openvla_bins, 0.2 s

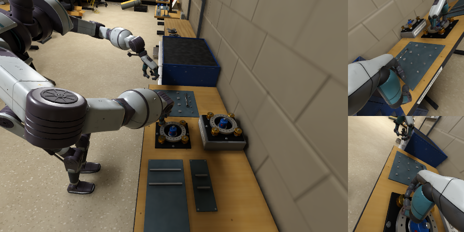R -64 30 1013, -8 75 65, 23 -62 75, 0, tips 24 43 133, 28 70 136, 9 55 79. L -170 -275 1263, -8 74 66, -93 -30 23, 9, tips 24 -37 133, 27 -79 135, 8 -54 93. Base. Camera 1554, 8 -74 -66

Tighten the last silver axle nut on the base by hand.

128 128 127 126 152 148 0 128 128 128 128 128 128 128 128 128 128 128 128 128 128 128 19 128 128 128 128 128 128 128 128 128 128 128 128
